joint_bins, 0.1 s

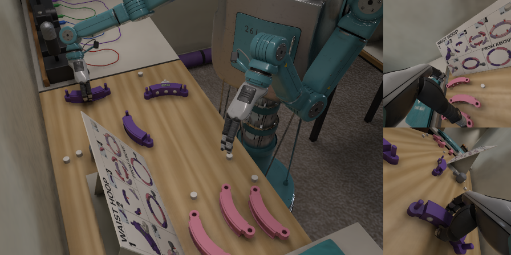R joints 12 54 8 38 93 -78 -103, 324 -607 30, 0 0 -100, 68 73 0, 43, tips 15 17 124, 21 76 125, 4 75 125. L joints 29 -10 -29 123 -17 -115 19, 440 64 262, 0 0 -100, -100 0 0, 96, tips 15 12 123, 21 -106 124, 4 -106 125. Torso joints 354. Base. Camera 1038 282 897, -61 -36 -70, -51 86 0

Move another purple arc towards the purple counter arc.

128 128 128 128 128 128 128 94 128 129 128 128 128 128 128 127 128 128 128 128 128 128 128 128 255 128 128 128 128 128 128 128 128 128 128 128 128 128
